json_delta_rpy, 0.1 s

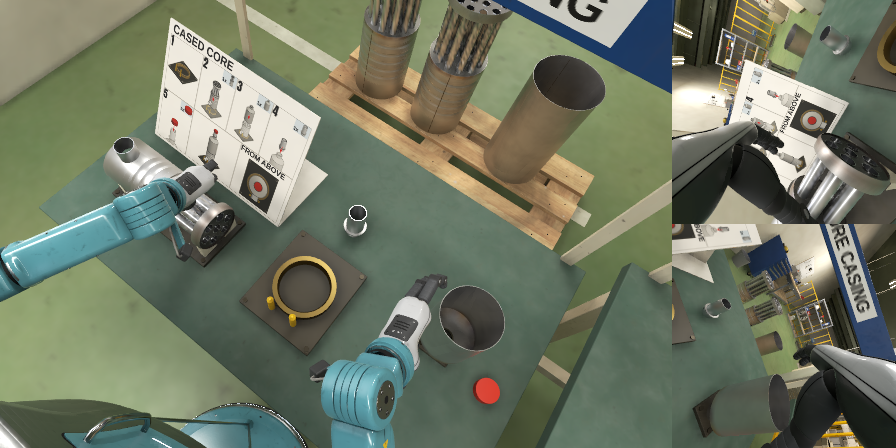R 465 -126 266, 28 -38 -88, 95 26 19, 96, tips 15 -36 106, 21 130 107, 4 130 108. L 440 376 186, 1 45 -89, -100 1 -1, 96, tips 15 12 123, 21 -106 124, 4 -106 125. Base. Camera 245 -71 956, 38 22 -90, 60 -80 6

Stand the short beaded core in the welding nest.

{"right": {"position": {"x": -0.7, "y": -0.3, "z": -7.8}}, "left": {"position": {"x": -0.3, "y": -0.4, "z": -7.3}}}
